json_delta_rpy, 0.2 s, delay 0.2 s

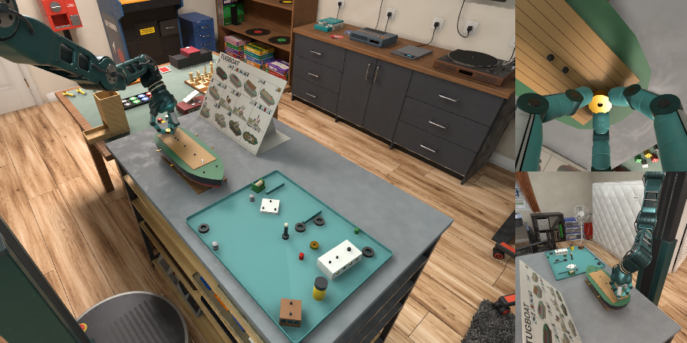R 498 257 935, 1 0 -100, -22 98 0, 18, tips 0 -19 151, 15 9 151, -14 8 151. Base. Camera 36 -767 1586, 52 58 -63, 74 -67 0

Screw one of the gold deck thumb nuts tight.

{"arm": {"position": {"x": 0.5, "y": 0.0, "z": -0.5}, "rotation": {"roll": 0.0, "pitch": -0.2, "yaw": 18.0}, "grip": 0.14}}
